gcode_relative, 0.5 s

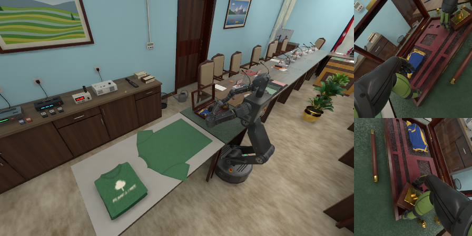R 418 -176 46, -15 -18 -97, 63 74 -23, 87, tips 15 -4 125, 23 97 126, 6 98 125, -10 40 66, -21 39 60. L 395 135 104, 0 -1 -100, -91 42 0, 56, tips 15 -11 124, 21 -83 125, 4 -82 125, -12 -83 122, -28 -85 109. Base. Camera -379 1450 1147, 57 -54 -62, -66 -75 4

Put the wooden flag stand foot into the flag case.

T1 G91 G1 X0.0 Y0.0 Z0.0 A0.0 B0.0 C0.0 S76.7
T1 M100 (thumb) -0.1 5.5 0.3
T1 M100 (index) 0.0 -9.2 1.8
T1 M100 (middle) 0.0 -5.9 0.0
T2 G91 G1 X0.0 Y0.0 Z0.0 A0.0 B0.0 C0.0 S55.7
